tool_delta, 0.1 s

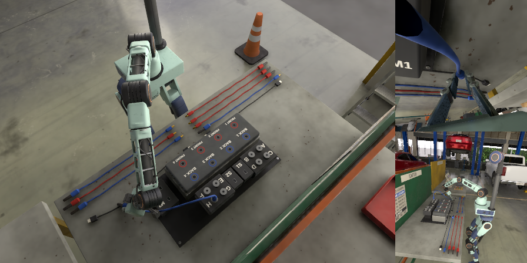R -308 1114 278, -49 86 13, -25 0 -97, 21. Base. Camera 1161, -1 87 50, 100 1 0

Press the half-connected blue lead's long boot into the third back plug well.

R500500500500500500490 B500500500
